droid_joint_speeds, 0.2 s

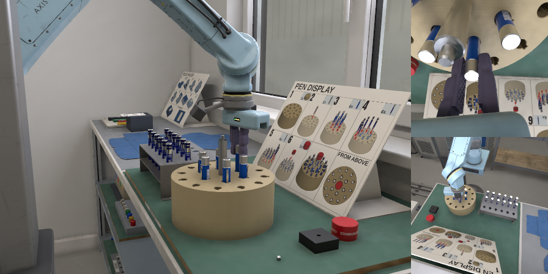R joints 66 37 -26 100 6 56 -42, 115 -519 155, 0 0 -100, 96 28 0, 15. Torso joints 525. Camera -627 -163 350, 92 -35 -20, -36 -93 0

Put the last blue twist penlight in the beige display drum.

[0.01, 0.04, 0.02, 0.01, 0.05, -0.07, 0.01, 0.86, 0.000]
